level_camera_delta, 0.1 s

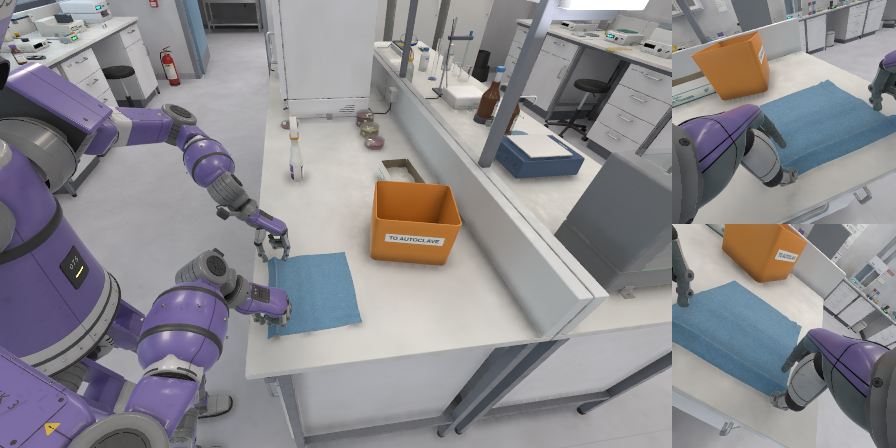R -132 636 367, -2 100 0, 99 2 13, 21, tips 15 21 124, 15 71 125, 6 44 74, -10 40 66. L -158 637 556, 3 94 -34, -99 -2 -13, 21, tips 15 -21 124, 15 -72 126, 6 -43 74, -10 -40 66. Camera 673, 1 68 74, 100 -2 0

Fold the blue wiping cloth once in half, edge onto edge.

R500500500500500500495t500504500i500496500m500500500r500500499 L500500500500500500494t500496500i500506500m500500500r500500500
